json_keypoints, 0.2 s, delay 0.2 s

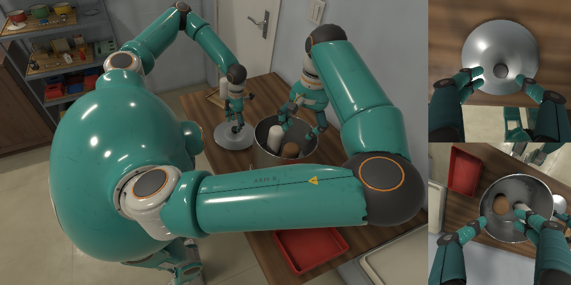R 426 -124 313, 0 0 -100, -42 91 0, 45, tips 0 -31 145, 12 32 146, -12 32 146. L 400 198 72, 0 0 -100, 0 -100 0, 55, tips 0 37 145, 12 -35 146, -12 -35 146. Base. Camera 56 -470 770, 24 63 -74, 93 -38 -3
{"right": {"points": [425.8, -123.9, 432.9, 439.6, -154.1, 313.1, 412.0, -94.7, 312.8], "thumb": [0.0, -30.6, 144.7], "index": [11.5, 31.9, 146.0], "middle": [-11.5, 31.9, 146.0]}, "left": {"points": [399.7, 198.6, 192.4, 399.9, 160.8, 72.5, 399.8, 236.0, 72.3], "thumb": [0.0, 36.9, 144.9], "index": [11.5, -35.4, 146.3], "middle": [-11.5, -35.3, 146.3]}, "base": [0.0, 0.0, 0.000]}

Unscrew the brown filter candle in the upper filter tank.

{"right": {"points": [426.5, -122.7, 426.1, 431.7, -159.1, 306.1, 421.5, -85.9, 306.2], "thumb": [0.0, -35.7, 145.3], "index": [11.5, 34.4, 147.0], "middle": [-11.5, 34.4, 147.0]}, "left": {"points": [399.0, 198.2, 223.2, 399.1, 160.3, 103.3, 399.0, 235.8, 103.1], "thumb": [0.0, 36.7, 144.9], "index": [11.5, -35.0, 146.1], "middle": [-11.5, -35.5, 146.0]}, "base": [-0.1, 0.0, 0.000]}
